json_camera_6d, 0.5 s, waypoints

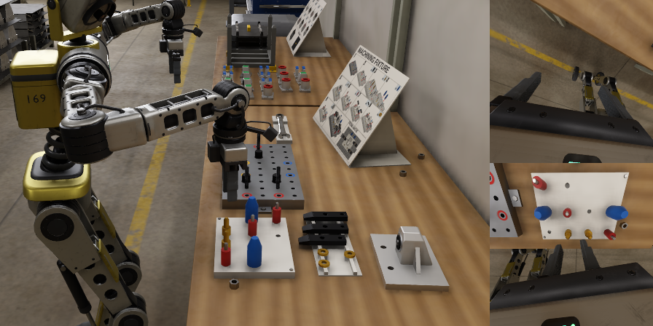R -32 60 1227, -1 91 41, 24 40 -88, 34. L -230 -291 1883, -2 91 41, 24 40 -88, 110. Base. Camera 690, 2 -91 -41
{"right": {"position": [-0.032, 0.060, 1.227], "rotation": [0.970, -0.088, 0.227, 0.243, 0.403, -0.882], "gripper": 0.034}, "left": {"position": [-0.230, -0.291, 1.883], "rotation": [0.971, -0.083, 0.224, 0.238, 0.401, -0.885], "gripper": 0.110}, "base": [0.000, 0.000, 0.000]}

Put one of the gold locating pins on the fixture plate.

{"right": {"position": [-0.039, 0.111, 1.197], "rotation": [0.970, -0.084, 0.227, 0.241, 0.399, -0.885], "gripper": 0.034}, "left": {"position": [-0.230, -0.290, 1.883], "rotation": [0.971, -0.083, 0.224, 0.238, 0.401, -0.884], "gripper": 0.110}, "base": [0.000, 0.000, 0.000]}
